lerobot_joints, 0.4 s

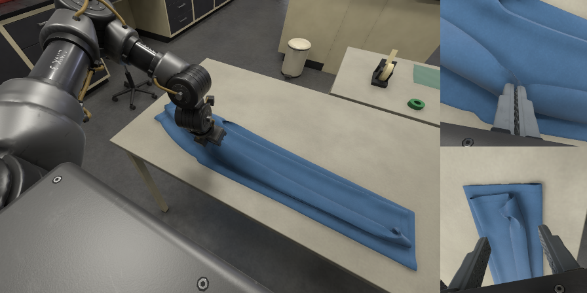R joints 111 71 -123 131 -52 -12 48, 443 -354 140, 34 25 -91, -93 -7 -37, 60. L joints 100 42 -123 127 -59 -34 -11, 494 281 86, 43 0 -90, 0 -100 0, 2. Torso joints 736. Base. Head 30 52. Camera 115 38 625, 53 31 -79, 50 -87 0
{"right_j1.pos": 110.9, "right_j2.pos": 70.9, "right_j3.pos": -122.6, "right_j4.pos": 130.9, "right_j5.pos": -52.3, "right_j6.pos": -12.2, "right_j7.pos": 47.6, "right_grip.pos": 54, "left_j1.pos": 100.0, "left_j2.pos": 41.7, "left_j3.pos": -123.3, "left_j4.pos": 126.7, "left_j5.pos": -59.2, "left_j6.pos": -34.3, "left_j7.pos": -11.2, "left_grip.pos": 2, "t1.pos": 735.7, "forward.pos": 0.0, "left.pos": 0.0, "turn_left.pos": 0.0, "pan.pos": 30.0, "tilt.pos": 51.9}

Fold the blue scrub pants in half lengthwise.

{"right_j1.pos": 110.9, "right_j2.pos": 70.9, "right_j3.pos": -122.6, "right_j4.pos": 130.8, "right_j5.pos": -52.3, "right_j6.pos": -12.1, "right_j7.pos": 47.5, "right_grip.pos": 54, "left_j1.pos": 95.0, "left_j2.pos": 38.7, "left_j3.pos": -129.5, "left_j4.pos": 137.9, "left_j5.pos": -63.4, "left_j6.pos": -61.6, "left_j7.pos": 3.3, "left_grip.pos": 0, "t1.pos": 735.6, "forward.pos": 0.0, "left.pos": 0.0, "turn_left.pos": 0.0, "pan.pos": 29.9, "tilt.pos": 51.9}
